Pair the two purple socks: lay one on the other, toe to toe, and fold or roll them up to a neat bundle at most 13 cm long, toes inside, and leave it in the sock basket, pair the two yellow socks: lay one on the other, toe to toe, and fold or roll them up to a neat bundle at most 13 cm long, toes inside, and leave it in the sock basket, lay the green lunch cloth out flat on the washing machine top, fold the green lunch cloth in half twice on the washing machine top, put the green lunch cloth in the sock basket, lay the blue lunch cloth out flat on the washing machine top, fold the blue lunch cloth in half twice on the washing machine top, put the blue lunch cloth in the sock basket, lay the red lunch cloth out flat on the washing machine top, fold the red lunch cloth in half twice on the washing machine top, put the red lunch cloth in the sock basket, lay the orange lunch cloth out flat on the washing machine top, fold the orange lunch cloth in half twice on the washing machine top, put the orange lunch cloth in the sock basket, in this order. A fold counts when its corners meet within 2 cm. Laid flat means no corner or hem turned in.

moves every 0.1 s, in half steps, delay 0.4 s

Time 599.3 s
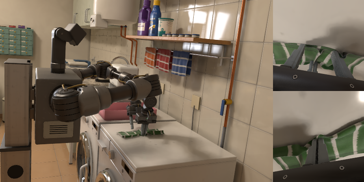C511 R521630615494598516407500464002e519548544 L514628633516590459593500537063e450549691

L504510496500492500495
L504510494500490500495
L502510494500490502500
L502508496500492500500
L502504498500496500500
Le500494500
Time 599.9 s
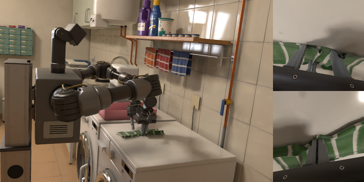C511 R521630615494598516407500464002e519548544 L514629633518590460591500540055e450551691

hold
hold
hold
L500504500500500500490
L500504500500500500490
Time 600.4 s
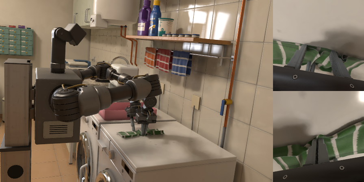C511 R521630615494599516407500464002e519548544 L515630632520590461589500545055e450551691

hold
L500504500500500500503
L500504500500500500496
hold
hold
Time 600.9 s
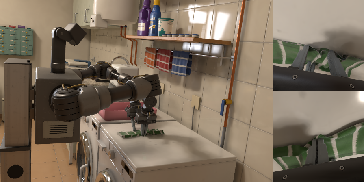C511 R521630615494598516407500464002e519548544 L515630632520590460589500545045e450551691

hold
L500504500500500502493
hold
hold
hold
L500504500500500500494
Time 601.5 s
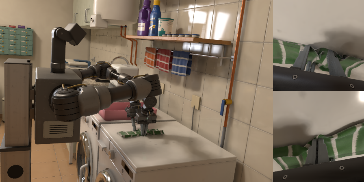C511 R521630615494598516407500464002e519548544 L515630632520590460589500545035e450551691

hold
hold
hold
L500504500500502500494
hold
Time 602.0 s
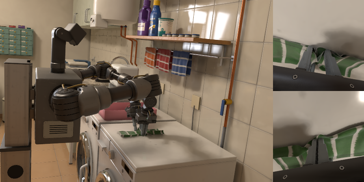C511 R521630615494598516407500464002e519548544 L515630632520590460589500545028e450551691

hold
hold
L500504500502500502494
hold
hold
hold
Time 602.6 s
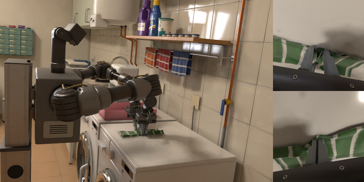C511 R521630615494598516407500464002e519548544 L515630632520590460590500544022e450551691

L500504502500500500493
hold
hold
hold
L500504500500500500497
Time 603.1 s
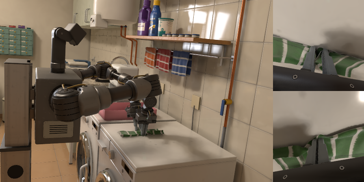C511 R521630615494598516407500464002e519548544 L515630632519590461590500544011e450551690

hold
L500502500500500500503
hold
L500504500500500502495
hold
hold
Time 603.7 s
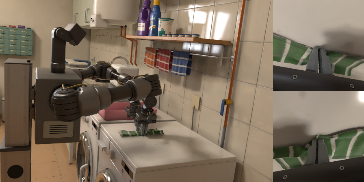C511 R521630615494598516407500464002e519548544 L515630632520590461590500545005e450551691

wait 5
R500500500 L502500500
R500496500 L502494500500502500500
R500488500 L500486500500504500500
R500478500 L498480500502506500500
R498472500502500502500 L498476500502506500500
R498472500 L500474500502508500500
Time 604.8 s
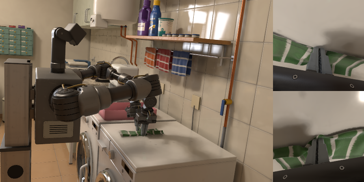C511 R521630615494598516407500464002e519548544 L515630632519590461589501545003e450551690

R500474500e498478494 L500474500500508500500
R500478500 L500476498500506502500
R500482500 L498482500502504502500
R500488500 L500488500502504500500
R500494498502500500500
